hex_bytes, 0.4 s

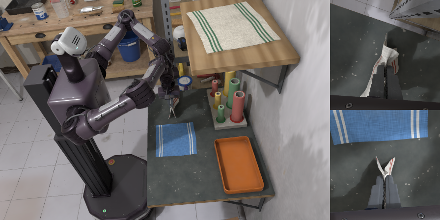R -87 1017 996, 0 100 0, -100 0 -3, 2. L -87 1016 1138, 0 100 0, 96 0 27, 3. Base. Camera 1114, -9 72 68, 99 12 0

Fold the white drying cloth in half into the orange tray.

8EE8046A9800800800FFF70B7B7696800800800FFF800800800
